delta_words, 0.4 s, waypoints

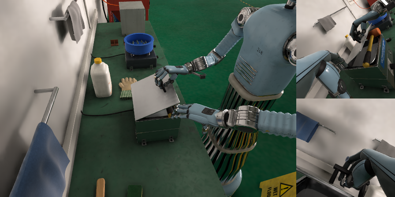R 71 594 755, -42 86 -30, -87 -47 -13, 0, tips 16 79 124, 25 89 127, 6 89 126, -11 90 123, -28 99 107. L 179 584 494, -7 99 7, 76 10 -64, 108, tips 16 -23 127, 25 -155 127, 7 -155 127, -12 -156 123, -28 -156 103. Camera 887, 0 67 74, 100 0 0

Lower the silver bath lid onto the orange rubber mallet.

R right 4 down 4 away 1 tipaway 0t501500500i499498500m500500501r500500500l501498500 L right 1t500500500i500501500m500500500r500500500l500500500
